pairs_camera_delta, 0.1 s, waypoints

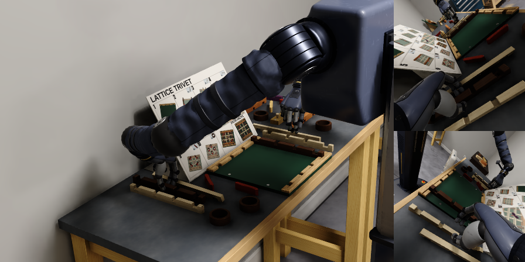R 352 -13 2019, 6 92 39, -59 35 -73, 25, tips 15 26 124, 23 67 125, 7 67 125, -10 40 66, -21 39 60. L -92 164 1764, 5 91 41, -59 35 -72, 20, tips 15 -29 124, 24 -65 125, 6 -63 125, -10 -40 66, -21 -39 60. Base. Camera 866, -6 -92 -39

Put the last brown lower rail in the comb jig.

R: position x=+0 y=+0 z=+0 grip=+1 thumb thumb_x=+0 thumb_y=+0 thumb_z=+0 index index_x=+0 index_y=+1 index_z=+0 middle middle_x=+0 middle_y=+0 middle_z=+0 ring ring_x=+0 ring_y=+0 ring_z=-1 little little_x=+0 little_y=+0 little_z=+1 | L: position x=+1 y=+2 z=+1 rotation rx=-0.5 ry=+0.1 rz=+0.1 grip=+1 thumb thumb_x=+0 thumb_y=+0 thumb_z=+0 index index_x=+0 index_y=+0 index_z=+0 middle middle_x=+0 middle_y=-2 middle_z=+1 ring ring_x=+0 ring_y=+0 ring_z=+0 little little_x=+0 little_y=+0 little_z=+0 | base forward=+0 left=+0 turn_left=+0.0
